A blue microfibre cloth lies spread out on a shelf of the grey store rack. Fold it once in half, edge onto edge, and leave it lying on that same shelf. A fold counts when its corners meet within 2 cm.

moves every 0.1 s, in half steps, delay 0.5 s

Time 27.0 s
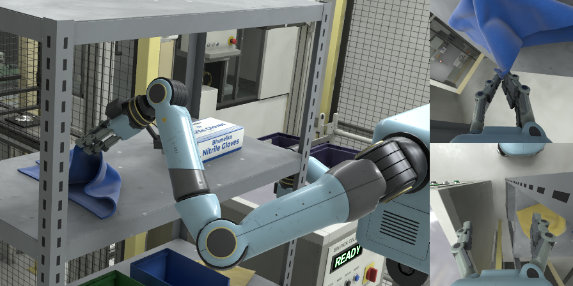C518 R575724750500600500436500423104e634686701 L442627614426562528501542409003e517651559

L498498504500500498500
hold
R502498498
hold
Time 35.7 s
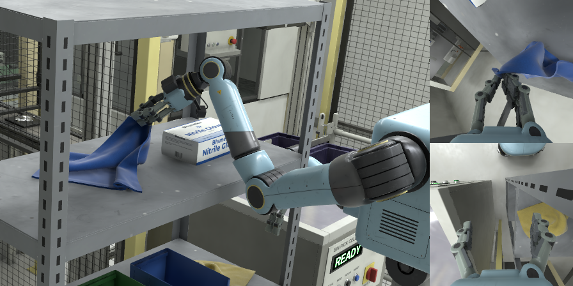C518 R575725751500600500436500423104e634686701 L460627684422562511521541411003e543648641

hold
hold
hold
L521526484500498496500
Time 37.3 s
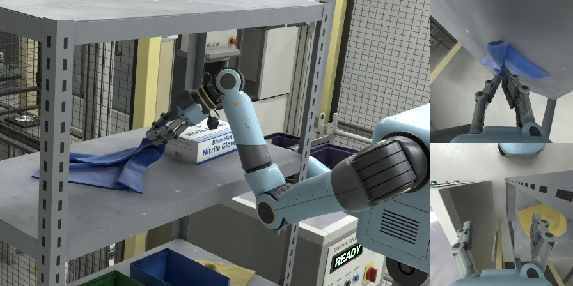C518 R575725751500600500436500423104e634686701 L475634658424564491545541421003e555665637

hold
hold
hold
L476524476500502500500
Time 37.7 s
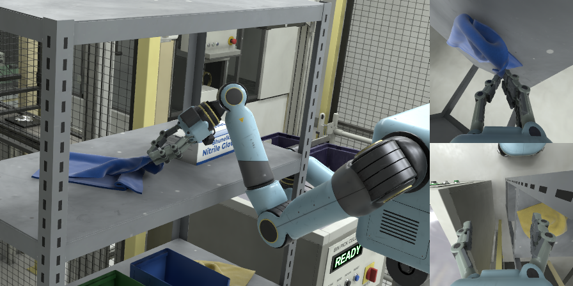C518 R575725751500600500436500423104e634686701 L476639641426562474559542431004e555670632

L455548457500506500500
L450556454500510500500
L463546465502510500500
L482532479
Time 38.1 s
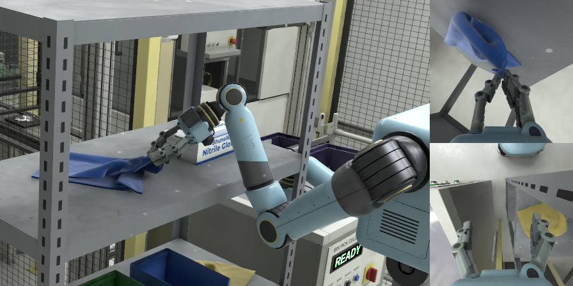C518 R575725751500600500436500423104e634686701 L477639641426562473560542432004e555670632

L501522492
L534512501
R500500500 L563506507
L577506508
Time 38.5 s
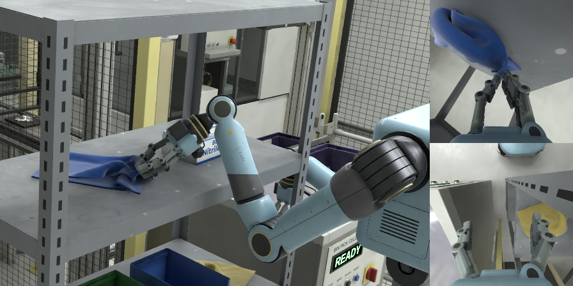C518 R575725751500600500436500423104e634686701 L469646635425561476557542429004e549675620

L575506508
L549506506
hold
hold
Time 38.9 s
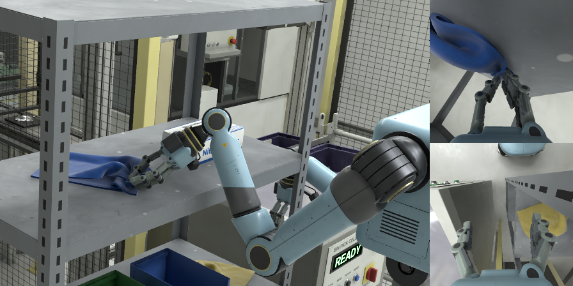C518 R575725751500600500436500423104e634686701 L471651633424561479554543428003e553680616

hold
L498506498498500498500
L498502498498500498516
L498494498
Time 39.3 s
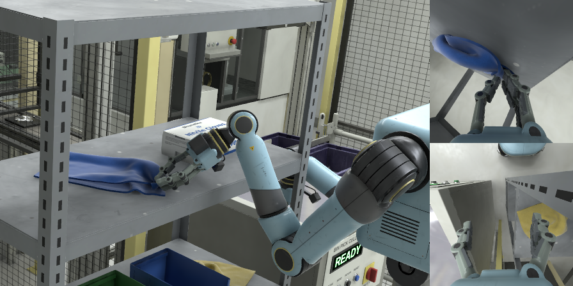C518 R575725751500600500436500423104e634686701 L483651634424561479555543428003e565682623

L500486498500500498532
L502480498
L502476498
L504470498
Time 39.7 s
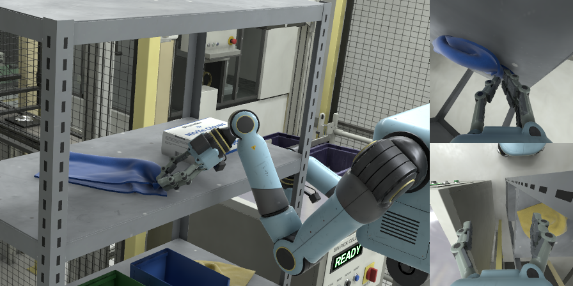C518 R575725751500600500436500423104e634686701 L483651634424561478555543428003e565681623

L504464496
L505450492
L507450491
L506468494
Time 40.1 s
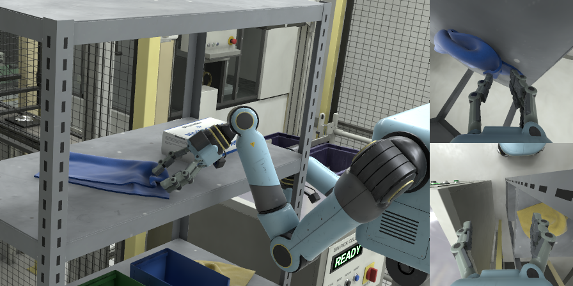C518 R575725751500600500436500423104e634686701 L483649634425562478555542428039e563680625

L502490498
hold
hold
hold
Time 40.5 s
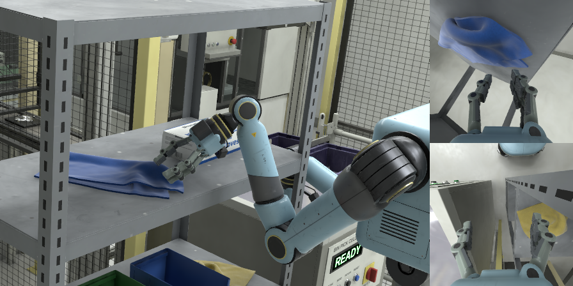C518 R575725751500600500436500423104e634686701 L484641633425562478555542428040e559676628

L502496522500514500500
L501494546500530500497
L503494562500538500500
L503496570500538498497
L502500576500540498500
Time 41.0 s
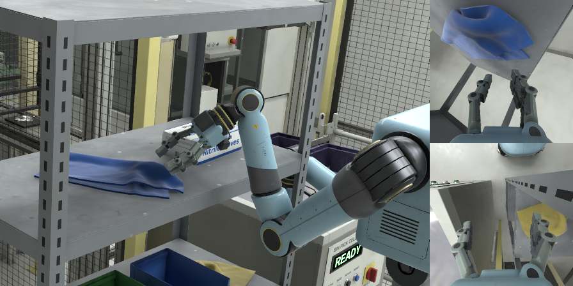C518 R575725751500600500436500423104e634686701 L484637632425562478555542428040e557673629

L502504578500540498500
L504510578502540498500
L504512574502538498496
L505514566502538498500
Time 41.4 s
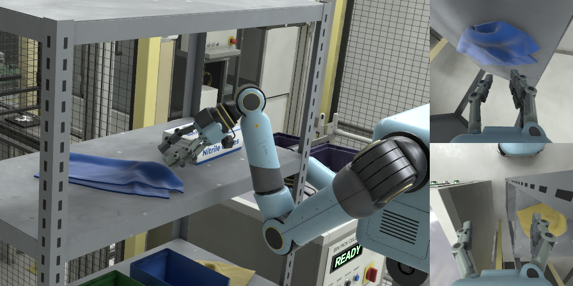C518 R575725751500600500436500423104e634686701 L484636640422562491542541419037e559673631

L504514554500536498500
L502508532500524498500
hold
hold
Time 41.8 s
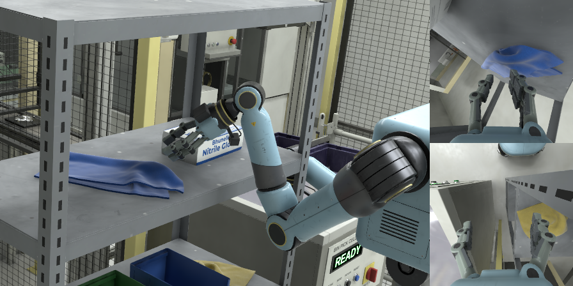C518 R575725751500600500436500423104e634686701 L485637657424564513519541411034e561671634

L502500498
hold
hold
L498500498
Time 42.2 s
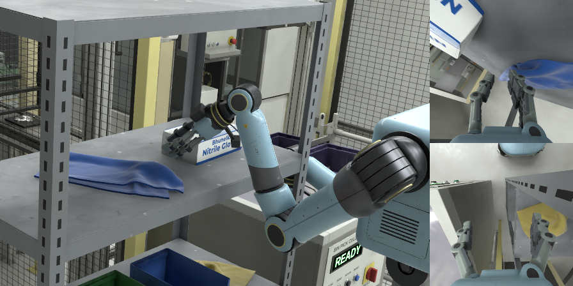C518 R575725751500600500436500423104e634686701 L485640668430565530498540408030e559672632

hold
hold
hold
L486520497
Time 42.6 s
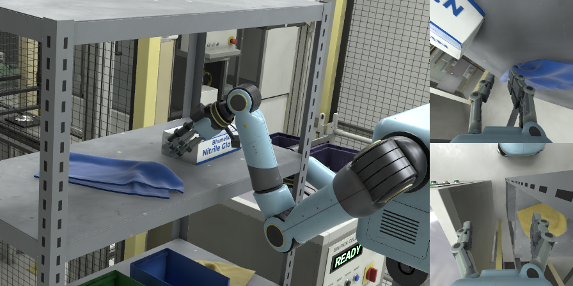C518 R575725751500600500436500423104e634686701 L486640668430565530498540409030e559672632

L469540494
L456540481
L454524471
L466518474
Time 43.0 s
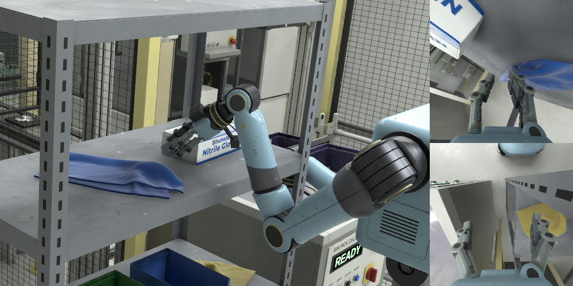C518 R575725751500600500436500423104e634686701 L485640668430565530498541409030e559672632

L489520485502504502500
L532512500502514504500
L569504507502524506500
L589500511502530506500
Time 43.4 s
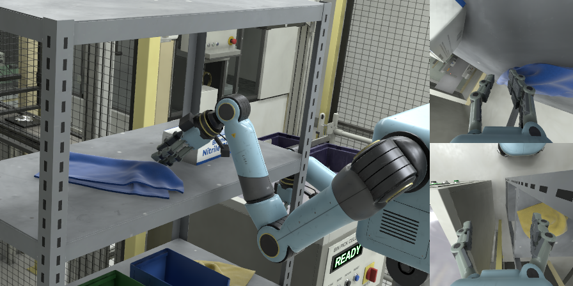C518 R575725751500600500436500423104e634686701 L478646666430565530498540409030e555675625

L587500510504530504500
L557492506502520502500
L522482502
L506462500
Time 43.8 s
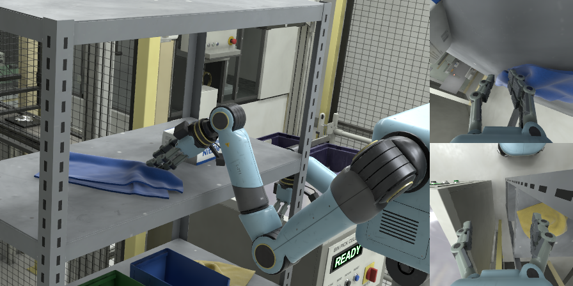C518 R575725751500600500436500423104e634686701 L480649664431563535491541409029e552679617

L504448494
L504458494
hold
hold
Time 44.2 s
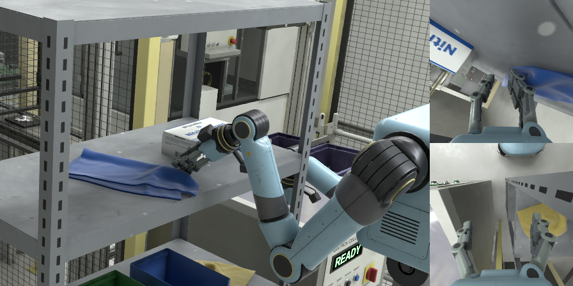C518 R575725751500600500436500423104e634686701 L494648665436560548475542413030e563684618

hold
L500496500496512504505
L498494498493526509510
L496492496491534511500
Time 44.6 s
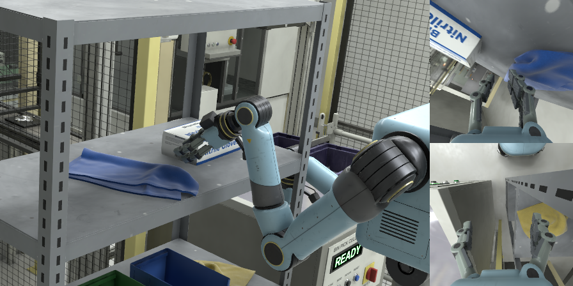C518 R575725751500600500436500423104e634686701 L494640664436560548475542413030e557679622

L494492496491534511506
L494492498491534511500
L494492500491534511505
L494494498491534511500
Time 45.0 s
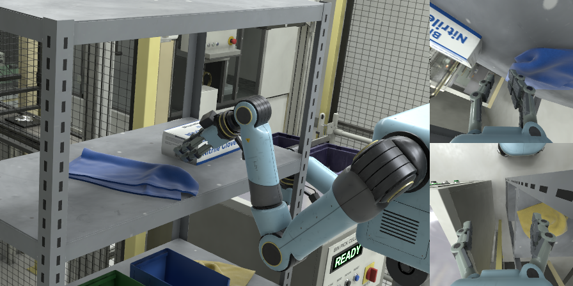C518 R575725751500600500436500423104e634686701 L494640665438560550469540414033e556679621

L492494497491534511504
L490494497491534511500
L490494499491534511505
L490496501491534511500
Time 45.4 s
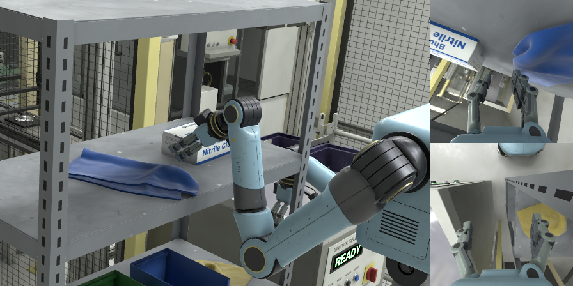C518 R575725751500600500436500423104e634686701 L493638664446559560447531421046e545678609

L490498499491534511500
L488498499491534511500
L488500499491534511500
L490500499491534511500
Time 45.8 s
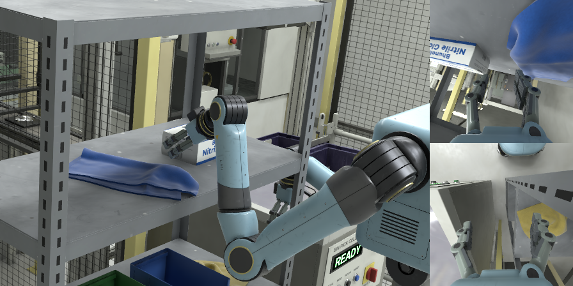C518 R575725751500600500436500423104e634686701 L491637664458560568425519437058e533674595

L490500499491532511500
L490502499491532511500
L492504501491534511500
L492504499491534511500
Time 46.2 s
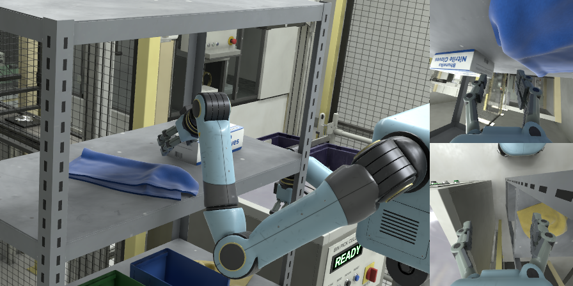C518 R575725751500600500436500423104e634686701 L488637664469562572412510454058e529670589

L494504498491532511500
L494504500491532513500
L496506500489532513500
L498506500489532511500
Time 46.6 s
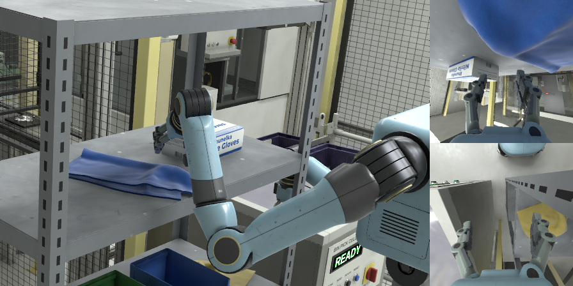C518 R575725751500600500436500423104e634686701 L486638664482566573403500476058e525666587

L498510500491530509500
L498530498494518506500
L496550496
L496554494
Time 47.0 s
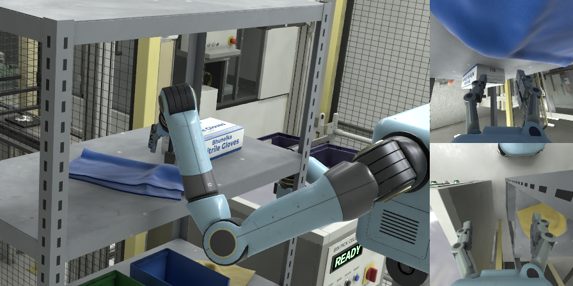C518 R575725751500600500436500423104e634686701 L484639664494570571400491501058e522662588

L496542494
L498526496500500500500
L500514500
L500506500
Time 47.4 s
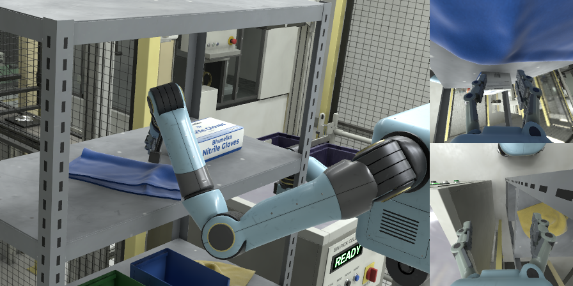C518 R575725751500600500436500423104e634686701 L484644664502574568403486519058e521660591

hold
hold
L488504505500500498511
L479504510498500496523
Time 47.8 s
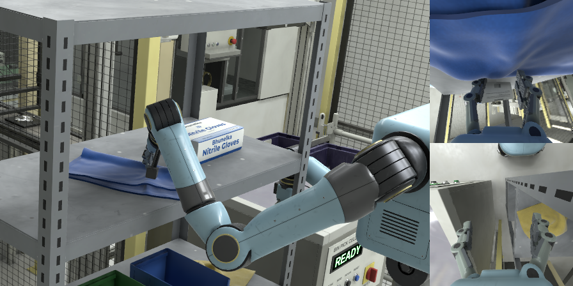C518 R575725751500600500436500423104e634686701 L483651664502573568403486519058e524665587

L473506514498500494500
L473508516498500494527
L473506516
L477506516500498498513
